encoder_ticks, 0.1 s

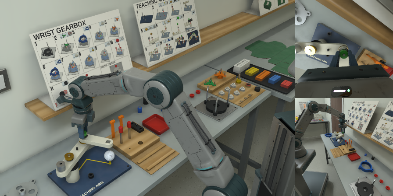R joints 51 33 4 79 -5 61 -20, 461 -450 160, 6 -11 -99, -43 -90 7, 27. Torso joints 431. Base. Camera 473 632 989, -21 -82 -54, -97 25 0
2623,2423,2098,2951,1993,2743,1825,27,431,0,0,2048

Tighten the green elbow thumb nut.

2573,2422,2019,2953,2046,2738,2132,21,431,0,0,2048
